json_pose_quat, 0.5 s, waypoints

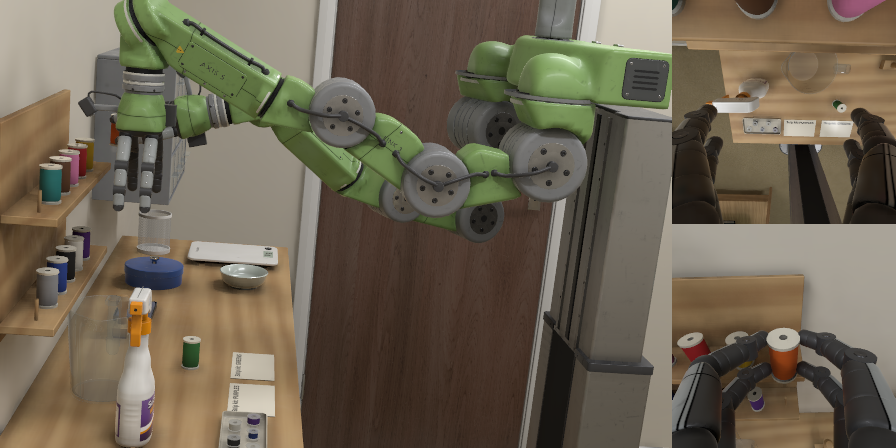R 740 -40 407, 97 0 -26, 0 -100 0, 25, tips 18 -21 146, 18 20 146, -18 20 146, -18 -21 146. L 681 198 345, 0 0 -100, 0 -100 0, 126, tips 18 74 147, 18 -74 147, -18 -74 147, -18 74 147. Camera 513 1652 645, -9 -97 -22, -99 7 9
{"right": {"position": [0.740, -0.040, 0.407], "rotation": [0.001, 0.794, 0.000, 0.608], "gripper": 0.025, "thumb": [0.018, -0.021, 0.146], "index": [0.018, 0.020, 0.146], "middle": [-0.018, 0.020, 0.146], "ring": [-0.018, -0.021, 0.146]}, "left": {"position": [0.681, 0.198, 0.345], "rotation": [0.000, 1.000, 0.000, -0.001], "gripper": 0.126, "thumb": [0.018, 0.074, 0.147], "index": [0.018, -0.074, 0.147], "middle": [-0.018, -0.074, 0.147], "ring": [-0.018, 0.074, 0.147]}}

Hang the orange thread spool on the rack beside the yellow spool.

{"right": {"position": [0.777, -0.040, 0.409], "rotation": [0.001, 0.793, 0.000, 0.609], "gripper": 0.010, "thumb": [0.018, -0.013, 0.144], "index": [0.018, 0.008, 0.143], "middle": [-0.018, 0.008, 0.143], "ring": [-0.018, -0.010, 0.143]}}
